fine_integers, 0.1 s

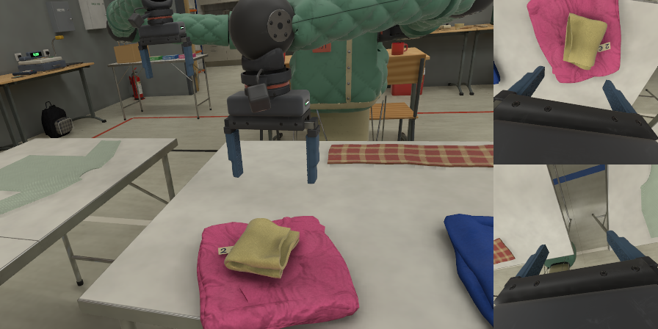R 616 -410 985, 0 0 -100, 0 -100 0, 110. L 995 -59 879, 0 1 -100, -13 -99 -1, 110. Camera 1481 52 1100, -88 -28 -38, -26 96 -9
61625,-40969,98532,-31402,2,28,11000,99518,-5932,87880,-31269,2023,-44,11000

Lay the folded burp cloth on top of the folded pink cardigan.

done
